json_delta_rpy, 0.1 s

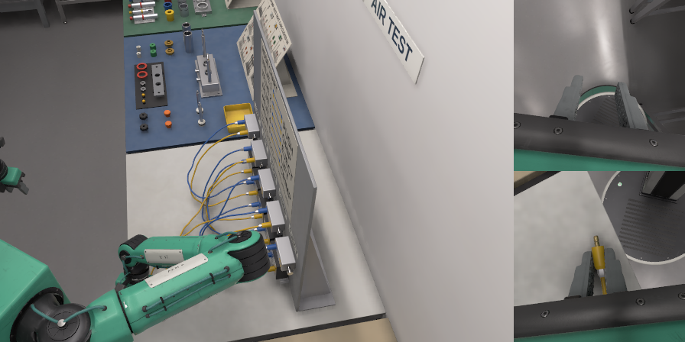R 286 -172 15, -43 -19 -88, -40 92 0, 14. L 394 348 162, 25 8 -96, 34 -94 1, 40. Base. Camera -95 -759 1355, 58 31 -76, 47 -88 0

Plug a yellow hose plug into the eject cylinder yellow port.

{"right": {"position": {"x": 1.2, "y": -0.1, "z": 2.5}, "grip": 0.00}}
